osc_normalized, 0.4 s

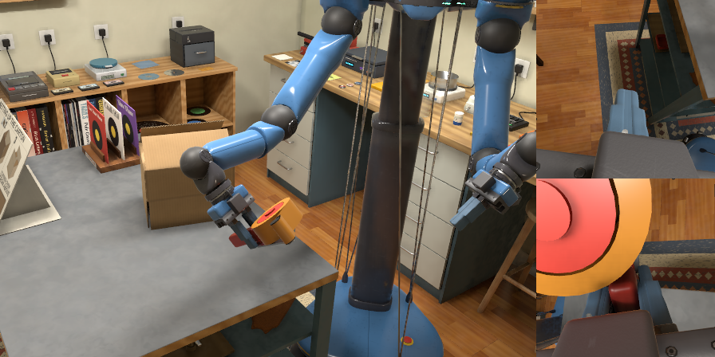R 664 -339 204, 15 67 -72, 81 -50 -29, 26. L 636 99 296, 40 -62 -68, -87 -49 -6, 0. Base. Camera 1693 -148 931, -87 -14 -48, -18 98 3

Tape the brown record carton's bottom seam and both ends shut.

[0.118, 0.239, 0.351, 0.435, 0.390, -0.382, 0.99, -0.012, -0.057, 0.067, 0.019, -0.024, 0.076, 1.00, 0.000, 0.000, 0.000]
